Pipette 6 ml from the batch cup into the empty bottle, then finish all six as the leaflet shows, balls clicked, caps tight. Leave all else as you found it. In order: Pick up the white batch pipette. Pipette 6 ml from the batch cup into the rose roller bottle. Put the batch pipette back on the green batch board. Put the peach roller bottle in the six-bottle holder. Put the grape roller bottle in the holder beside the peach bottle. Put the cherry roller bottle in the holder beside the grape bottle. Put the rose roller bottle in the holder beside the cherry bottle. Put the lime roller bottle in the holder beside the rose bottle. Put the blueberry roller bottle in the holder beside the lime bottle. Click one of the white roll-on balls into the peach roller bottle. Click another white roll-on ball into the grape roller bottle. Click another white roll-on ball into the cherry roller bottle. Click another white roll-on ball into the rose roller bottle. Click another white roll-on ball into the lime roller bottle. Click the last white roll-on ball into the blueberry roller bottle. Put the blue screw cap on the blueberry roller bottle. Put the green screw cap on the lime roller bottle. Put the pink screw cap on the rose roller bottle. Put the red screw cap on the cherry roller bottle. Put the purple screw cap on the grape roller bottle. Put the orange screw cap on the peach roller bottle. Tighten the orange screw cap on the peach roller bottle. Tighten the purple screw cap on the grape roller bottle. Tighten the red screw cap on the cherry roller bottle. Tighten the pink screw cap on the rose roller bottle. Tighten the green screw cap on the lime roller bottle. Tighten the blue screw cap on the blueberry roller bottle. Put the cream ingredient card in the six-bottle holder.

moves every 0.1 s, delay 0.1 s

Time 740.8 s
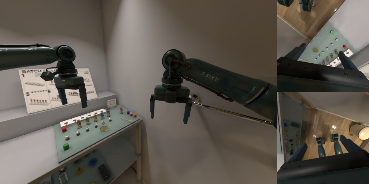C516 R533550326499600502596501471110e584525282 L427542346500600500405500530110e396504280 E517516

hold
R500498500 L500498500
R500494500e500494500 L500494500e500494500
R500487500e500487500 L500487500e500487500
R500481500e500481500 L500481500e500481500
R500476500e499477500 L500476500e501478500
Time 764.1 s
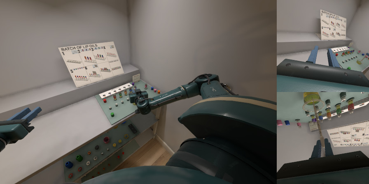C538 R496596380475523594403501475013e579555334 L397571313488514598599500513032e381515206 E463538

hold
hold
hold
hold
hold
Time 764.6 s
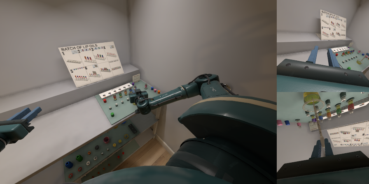C538 R496596380475523594403501475013e579555334 L397571313488514598599500513032e381515206 E463538

hold
hold
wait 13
R501490501
R501479501e504489500
R500470500
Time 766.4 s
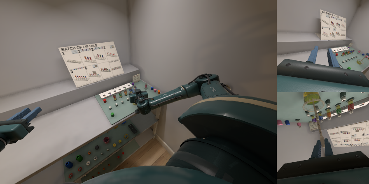C538 R496595380475523594403501475013e580554334 L397571313488514598599500513032e381515206 E463538

R500469501
R505473510
R511480521
R517489532
R520496539
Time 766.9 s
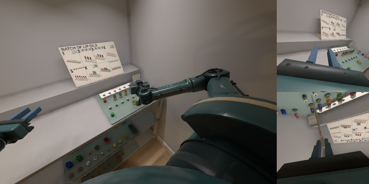C538 R498581384475523594403501475013e585548332 L397571313488514598599500513032e382515206 E463538

R521501541
R521502540
R520502539
R520501539
R520500540
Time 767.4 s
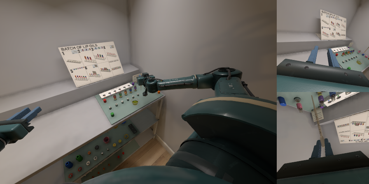C538 R508580405475523594403501475013e590546329 L397571313488514598599500513032e381515206 E463538

R519499540
R518499539
R516499537e492498506
R513500530
R509500521
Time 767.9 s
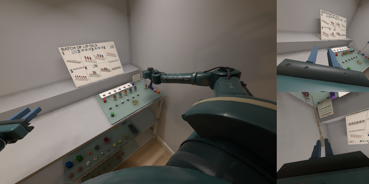C538 R518580426475523594403501474013e589545330 L397571313487514598599500513032e381515206 E463538

R505502511
R501503504
R500502501
hold
hold
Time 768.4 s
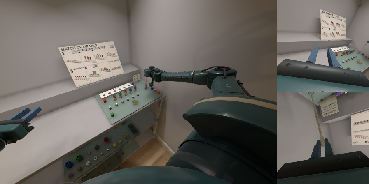C538 R521581432475523594403501474013e587546331 L397571313488514598599500513032e382515206 E463538

hold
hold
R499501502
R499503503
R499505503
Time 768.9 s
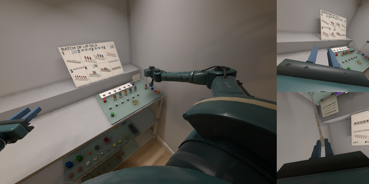C538 R521581432475523594403501475013e586546331 L397571313488514598599500513032e381515206 E463538

R499507502
R499510500
R499511499
R499507499
R500503500
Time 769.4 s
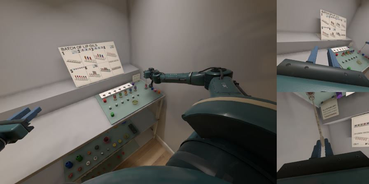C538 R520585433475523594403501474013e585547332 L397571313488514598599500513032e382515206 E463538

hold
R500500500500500500494
R500500500
hold
hold
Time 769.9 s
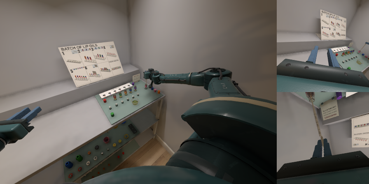C538 R520586433475523594403500474007e585548332 L397571313488514598599500513032e381515206 E463538

hold
R500500500500501500497
hold
hold
hold
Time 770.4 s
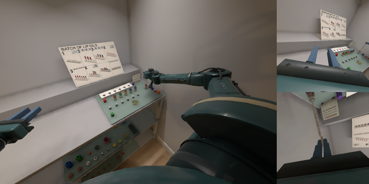C538 R520586433476523594403501475006e585548332 L397571313488514598599500513032e382515206 E463538

hold
hold
hold
hold
hold
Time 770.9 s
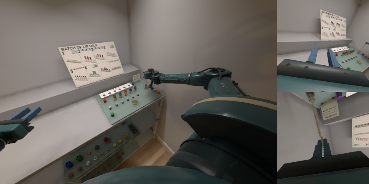C538 R520586433476523594403500475006e585548332 L397571313488514598599500513032e382515206 E463538

hold
hold
hold
hold
hold
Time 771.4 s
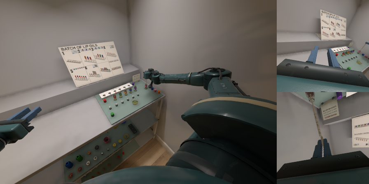C538 R520586433476523594403500475006e585548332 L397571313488514598599500513032e381515206 E463538

hold
hold
hold
hold
hold
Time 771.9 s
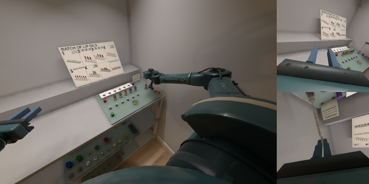C538 R520586433476523594403500475006e585548332 L397571313488514598599500513032e381515206 E463538

hold
hold
hold
hold
hold
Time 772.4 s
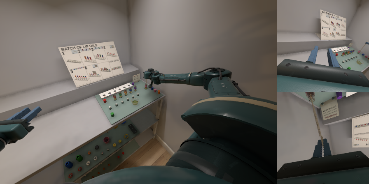C538 R520586433476523594403500475006e585548332 L397571313488514598599500513032e381515206 E463538

hold
hold
hold
hold
hold
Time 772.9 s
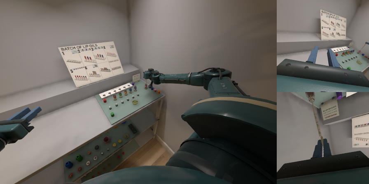C538 R520586433476523594403500475006e585548332 L397571313488514598599500513032e381515206 E463538

hold
hold
R501489500
R499479497
R493481483
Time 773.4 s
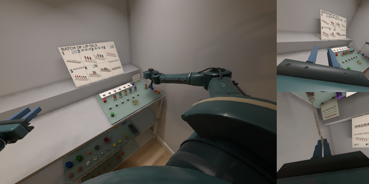C538 R520584433476523594403501475006e585547332 L397571313488514598599500513032e382515205 E463538

R485490467
R480497456
R477500451
R476502448
R474502447
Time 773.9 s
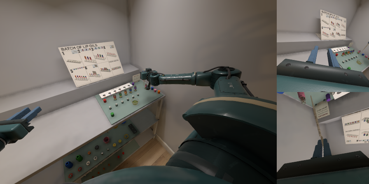C538 R512579416476523594403500475006e589545329 L397571313488514598599500513032e381515206 E463538

R473502447e493501505
R474504448
R475506450
R478511454
R486519469
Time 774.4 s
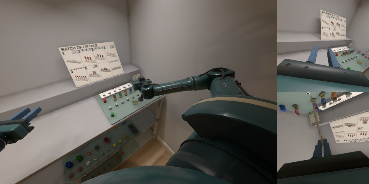C538 R499581389476523594403501475006e585547332 L397571313488514598599500513032e381515206 E463538

R493527484
R498529495
R499526499
R500519500
R501512500
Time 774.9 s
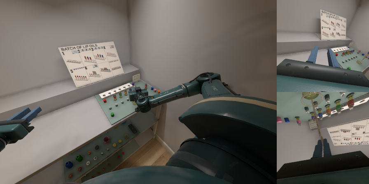C538 R496593380476523594403500475006e579554334 L397571313488514598599500513032e381515206 E463538

R500505500
R500502500500499500506
hold
R500500500500500500500
R500500500
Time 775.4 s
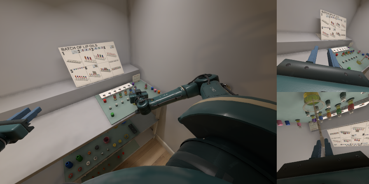C538 R496596380475523594403500475012e579555334 L397571313488514598599500513032e381515206 E463538

hold
hold
hold
hold
hold
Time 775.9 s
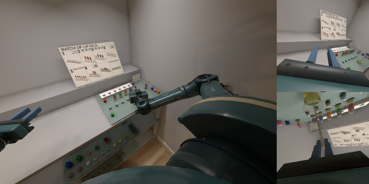C538 R496596380476523594403500475012e579555334 L397571313488514598599500513032e381515206 E463538

hold
hold
hold
hold
hold
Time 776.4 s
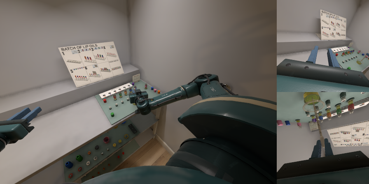C538 R496596380476523594403500475012e579555334 L397571313488514598599500513032e381515206 E463538

hold
hold
hold
hold
hold
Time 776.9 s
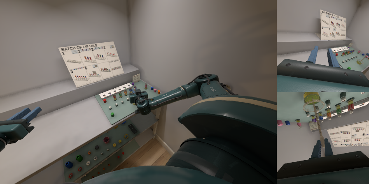C538 R496596380476523594403500475012e579555334 L397571313488514598599500513032e381515206 E463538

hold
hold
hold
hold
hold
